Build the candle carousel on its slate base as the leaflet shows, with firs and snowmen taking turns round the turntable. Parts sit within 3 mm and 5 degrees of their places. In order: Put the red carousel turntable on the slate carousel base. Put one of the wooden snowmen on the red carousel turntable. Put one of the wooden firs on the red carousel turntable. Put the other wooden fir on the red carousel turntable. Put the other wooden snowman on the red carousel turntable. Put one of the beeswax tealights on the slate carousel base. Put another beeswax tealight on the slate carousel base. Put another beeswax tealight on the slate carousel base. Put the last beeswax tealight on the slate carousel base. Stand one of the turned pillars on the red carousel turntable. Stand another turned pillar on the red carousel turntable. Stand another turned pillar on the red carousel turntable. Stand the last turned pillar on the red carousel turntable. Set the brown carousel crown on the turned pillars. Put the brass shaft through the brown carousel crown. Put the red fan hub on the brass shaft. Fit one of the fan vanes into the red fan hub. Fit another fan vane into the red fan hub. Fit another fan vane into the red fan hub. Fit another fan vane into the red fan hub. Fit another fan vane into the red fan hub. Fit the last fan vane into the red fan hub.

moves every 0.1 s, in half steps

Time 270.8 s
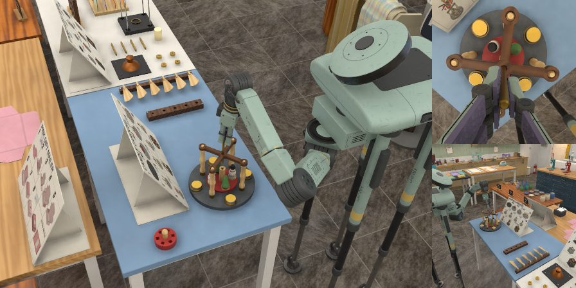C544 R513800561488599506536499593007e561781488

R500512500
R500510500
R500510500
R500510500
R500512500
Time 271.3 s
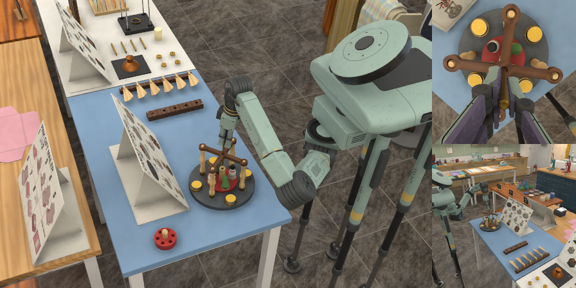C544 R513803561488599506536499593007e561782488

R500512500
R500510500
R500510500
R500510500
R500512500
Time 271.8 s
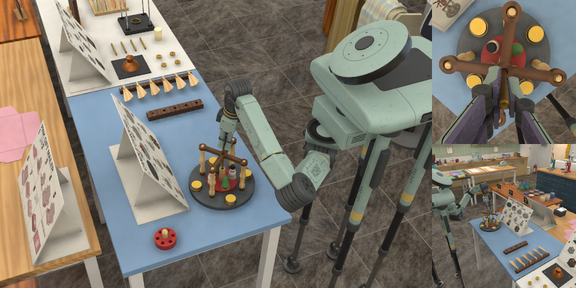C544 R513805561488599506536499593007e561784487

R502512499
R502510499
R500510500
R500512500
R500512500
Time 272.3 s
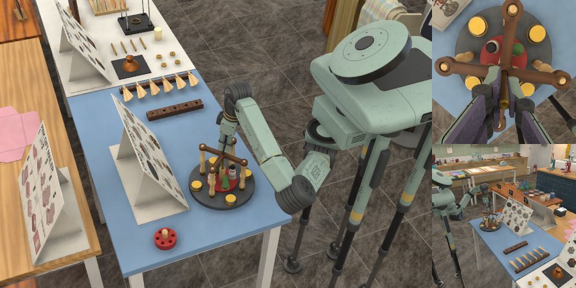C544 R513808561488599506536499593007e561786486

R500512500
R500510500
R500510500
R500510500
R500512500
